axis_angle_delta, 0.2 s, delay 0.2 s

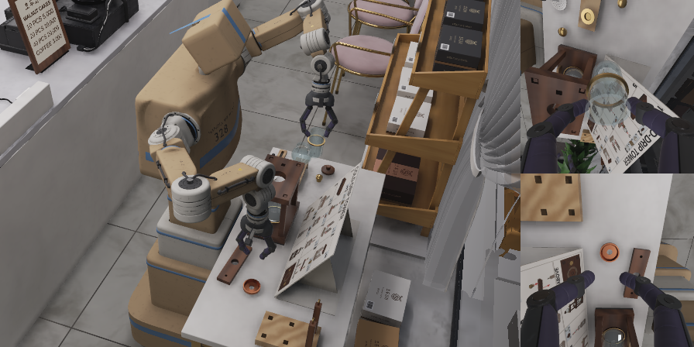R 317 -350 191, 0 0 -100, -100 3 0, 30, tips 0 -23 146, 0 23 147. L 375 113 311, 9 -24 -97, 95 32 1, 43, tips 0 31 145, 0 -29 146. Base. Camera 611 -1435 1483, -20 72 -66, 95 31 5

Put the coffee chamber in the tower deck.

right position: 0.0 -0.1 -0.1; gripper: 3.0; thumb: 0.0 0.1 0.0; index: 0.0 0.0 0.0
left position: -5.4 -9.0 2.4; rotation: 0.01 0.03 1.00 7.2; gripper: 2.8; thumb: 0.0 -3.2 -1.3; index: 0.0 4.7 -2.4
base: 0.0 0.0 0.0
